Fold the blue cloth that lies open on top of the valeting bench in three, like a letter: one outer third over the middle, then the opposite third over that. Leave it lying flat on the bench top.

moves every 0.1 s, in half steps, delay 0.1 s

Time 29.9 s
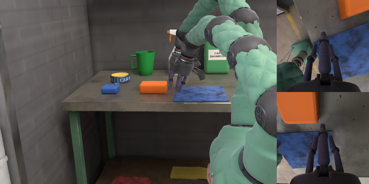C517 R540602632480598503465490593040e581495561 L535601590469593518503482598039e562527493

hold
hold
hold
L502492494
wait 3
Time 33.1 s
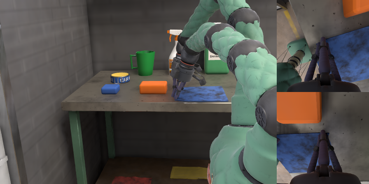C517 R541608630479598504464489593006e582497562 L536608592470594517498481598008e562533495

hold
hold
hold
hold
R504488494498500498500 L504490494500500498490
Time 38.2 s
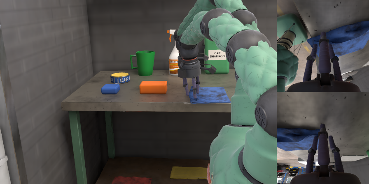C517 R562604631521598497464510593041e580499564 L556603583514598515491486599040e558522489

R553468485 L554466497499500488500
R549448484 L552448497
R545432486500502500500 L546434496500500496500
R543430488502516500500 L542436496502508494500
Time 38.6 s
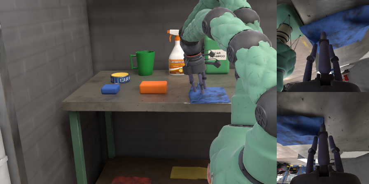C517 R570599629522598497464511593041e583495561 L564598583521597513490489599040e559521489

R543442490506530500500 L540446496505516488500
R547460488508542500500 L544462494507522484500
R551472489510546501500 L550472495507522482500
R557482487510548501500 L554480493507524482500
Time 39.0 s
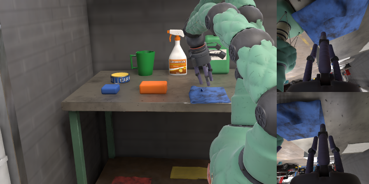C517 R577590628521598497480508598041e586490555 L571589583528595514497487599040e561518488

R559488487510550501500 L556488493507524482500
R559496485510550503500 L558494493509524482500
R559500485510548501500 L556500493509522480500
R559506485510548501500 L554508493507522480500
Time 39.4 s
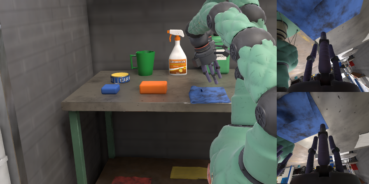C517 R586589626519598497508502600041e590488552 L580588582539591513509482598040e562517488

R555512487510548501500 L552514493507524482500
R551522489510548501500 L546526494507524482500
R547530490510548501500 L540532494509524482500
R536540492510548501500 L530540494507524480500
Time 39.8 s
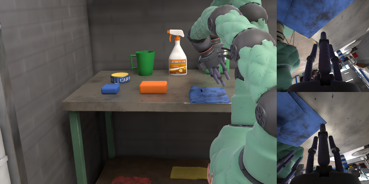C517 R595592624518598497534496594041e592487551 L588591582550586510520477595040e563520489

R524544493510546501500 L522542495507522482500
R514542495508540500500 L514538497507518484500
R508532494506530500500 L508530496505514488500
R504518496504518500500 L504516496
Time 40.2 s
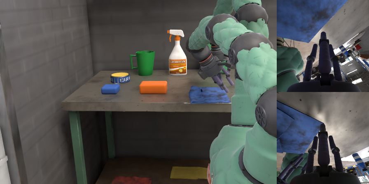C517 R599599624517598497557492582041e593489553 L591598581559581507529471591040e562526492

hold
hold
hold
hold
R482494493 L484496501500498506500
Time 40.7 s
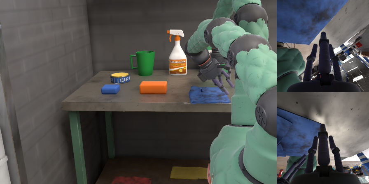C517 R599601624517598498561491579041e593490553 L591600581561579506530470590040e561529493

R461490488 L462494504499496512500
R429486480 L431490511497490520500
R407484477 L409488515497486526500
R393492475 L395496517496484532500
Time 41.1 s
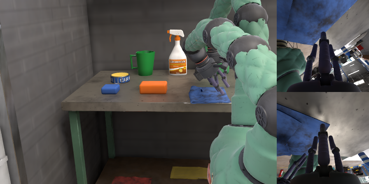C517 R592600622517598498561491579041e592489553 L584599583555583507530473592040e560529493

R391504476 L397510517496484534500
R413520484 L419526510494486530500
R440530491 L444532507497488524500
R470532498 L470532500
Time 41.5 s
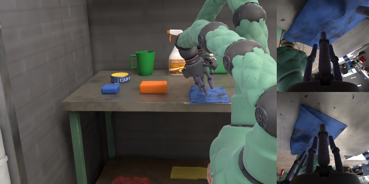C517 R575602619518598498561491579041e588489552 L569601586540591508526480595040e557532494

R490526501 L488526497
R500514508 L498516492
R503506516 L500506492500500502500
R505500524 L501500490
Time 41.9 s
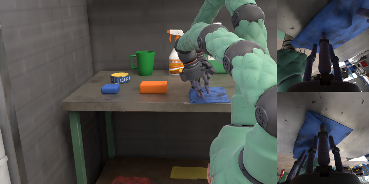C517 R573606620517598497561491579041e586492555 L566606586535593509524481595040e556533494

R506498530 L501500490
R506498532 L503500490
R506498530 L501500490
R505496522
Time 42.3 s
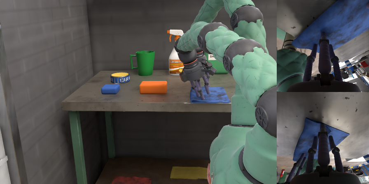C517 R573606625517598497561492579041e585494558 L566606585535593509525482595040e556532494

L502498492
L502498494
hold
hold
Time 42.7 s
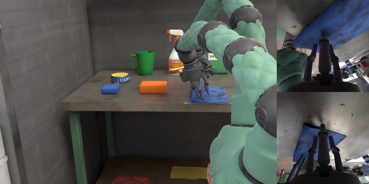C517 R574606627517598497561492579041e585495560 L566606584535593509525482595040e556531493

R498498504 L500500502
R495500510 L496500508
R489500519 L489500517
R487498525 L487500525
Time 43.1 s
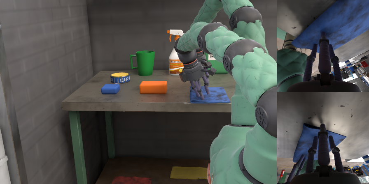C517 R573606628517598498561491579041e585496560 L565606585535593509525482595040e556532494

R487498525 L487500525
R489494521 L489498519
R495486512 L494486510
R502470504 L500474500
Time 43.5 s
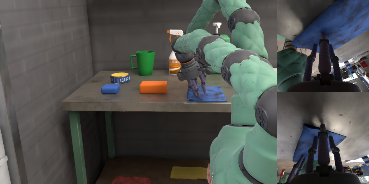C517 R571606632517598497561492579041e584498563 L563606590535593508525482595040e556542497

R518458495 L518458493502502494500
R539450486 L541450486503506488500
R565456475 L567454475505510482500
R588470466 L590466467505514478500
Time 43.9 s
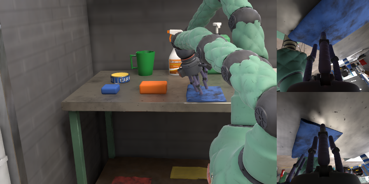C517 R576600631517598498561491579041e586494559 L567599589540591509526480594040e557539497

R600486461500502500500 L602482459505514476500
R602500459 L604494459505514476500
R586510466 L588506466503510478500
R565516475 L565514477503508482500
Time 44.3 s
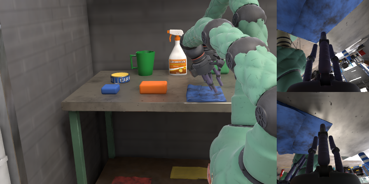C517 R591599625517599498562491578041e591490554 L584598583552585507530474592040e560528493

R539514486 L537512486
hold
hold
R502496496
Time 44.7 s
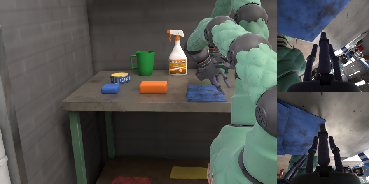C517 R596601624517599498562491578041e593490554 L588600582556583507531472591040e561528492

hold
hold
R506510498 L506512496500502498500
R508524498 L510524495500504496500
R508532496 L510534495
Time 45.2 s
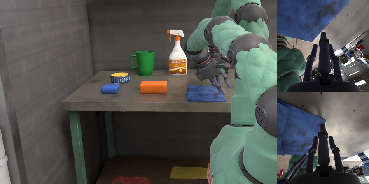C517 R596602624517598497562491578041e593490554 L588601582556582507531471591040e561528492

R506530498 L508530496
R504522496 L504524498
R502516498500500500492 L500516498500500500492
R498508496 L500510498
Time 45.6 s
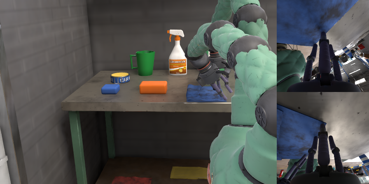C517 R597607624517598497562491578041e593492556 L590606581558582506532471590040e561531494

R496504494500500500490 L498510500502500500490
R494504492 L498510502
R495504490 L498510504502500500490
R494504492500500500490 L498510502500500500490
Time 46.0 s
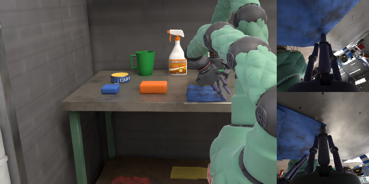C517 R596607623517599498562491578031e593492557 L589606582558581507532470590027e561532494

R494506492500500500490 L500510502500500500490
R494506492500500500490 L500508502502500500490
R494506492500500500490 L500508502502500500493
R494506492500500500493 L500508502502500500495
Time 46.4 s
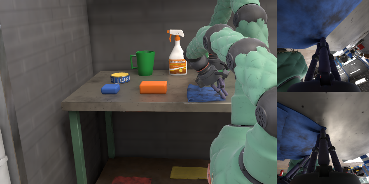C517 R595608622517599498562491578012e592492556 L589607583558581507532469590007e561534495

R496506492500500500495 L500508502
R496504492 L500508500
hold
hold
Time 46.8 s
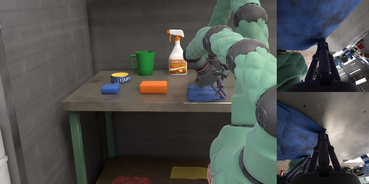C517 R594608622517599498562491578006e592492556 L588608584558581508531469590005e560535495

hold
R498488496500500502500 L498490496502500502500
R494470496500500504500 L494472496504500504500
R482452499 L484454499506500506500
R470440500500500506490 L472440501508500506500
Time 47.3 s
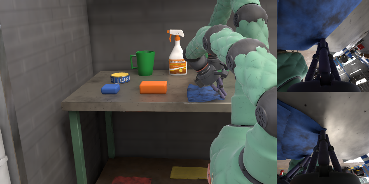C517 R594607622516599498562491578006e592491555 L588607584558581508532468589005e560534494

R454444502500500506500 L454442502510500506500
R442454505502500508500 L440454505510500506500
R431470509502500508500 L432470507510500508500
R427486508 L427486508510500508500
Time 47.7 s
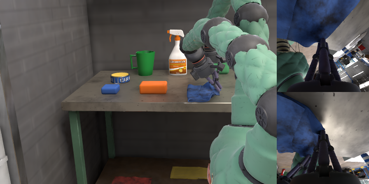C517 R587599622513599498562493578005e591488552 L581598585555583512533465588005e558528492

R429504508500500508500 L431504509512500509500
R438520507502500508500 L438518507512498509500
R452534504502500508500 L454534506512498509500
R468542500502498506510 L468540502510498508510
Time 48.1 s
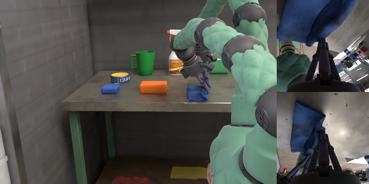C517 R576598624510600498562495578005e589490554 L570598587551584517534462586005e553529491

R482532499502500504509 L484532499508500506509
L492516498
R498502500502500502500
hold
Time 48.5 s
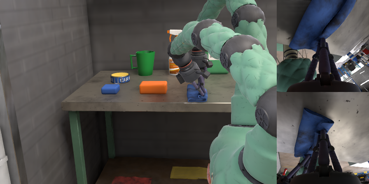C517 R571604625507600499562496578013e587492556 L565604588548585521535459584010e551529491

hold
hold
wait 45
R505498512500500500526 L500492492496500500526
R507498528500500502500 L501488488492500502500
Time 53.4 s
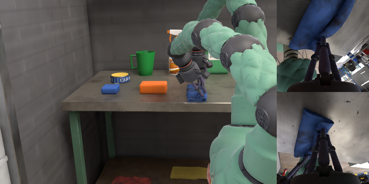C517 R571604625507600499562496578014e587492556 L565604587548585521535459584014e551529491

R508498542502500506500 L499488482490500507500
R506498544501500514500 L499490482491498516500
R498490532505500526500 L493488484495498528500
R487484515506500536500 L484480491498498538500
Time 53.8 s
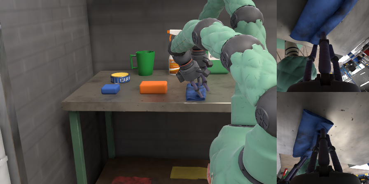C517 R572605631504600499562498578014e587495559 L565603586545587518536464586040e552528491

R474480505508500540500 L474480499502500544500
R462482500506500538500 L464480506504500548500
R454478500505500526500 L457480510506500548500
R452468502 L453470512506500544500
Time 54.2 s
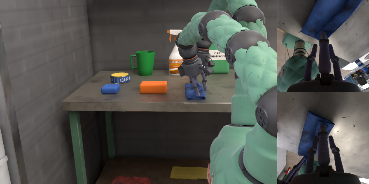C517 R569603633484599502561508578040e590494558 L561600585525595518543473586040e557523489

R454448500 L455450510504500530500
R458428498500500502511 L460432506503500516511
R470408502 L468412496
R482396509500500500540 L477400481500500502540
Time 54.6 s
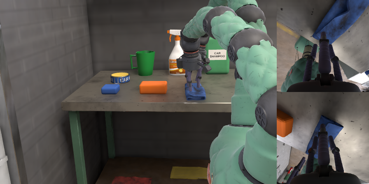C517 R561596633478597503561511579040e589492556 L554594588506598520547479586040e559520488

R493390518500500500540 L484392463500500502540
R499394522500500500540 L489394447500500502540
R503410524500500502540 L491412443500500500540
R503432520500500502531 L494432452500500500525
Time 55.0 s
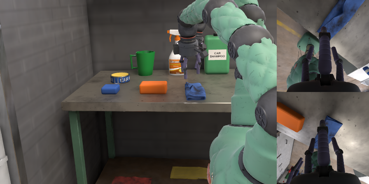C517 R558580636478597504561511579072e589488553 L550578583505598521548479585077e558511483

R503460512 L498460468
R504478506500500500500
R502492500 L500492492498500500500
hold
